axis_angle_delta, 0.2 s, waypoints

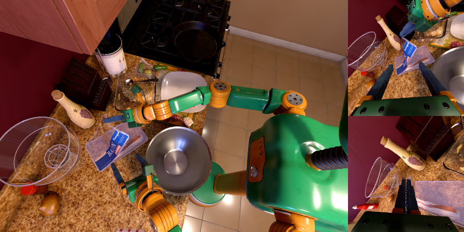R 646 -13 188, 83 20 -51, -34 -55 -76, 1. L 523 110 201, 67 -45 -59, -71 -64 -31, 72. Camera 400 152 757, 3 -41 -91, -96 -26 8

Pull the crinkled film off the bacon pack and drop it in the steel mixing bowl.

right position: 0.0 0.0 0.0; rotation: 0.70 0.69 -0.20 0.1; gripper: 0.0
left position: 1.8 -1.3 -2.9; rotation: 0.53 -0.52 -0.66 5.2; gripper: 6.3
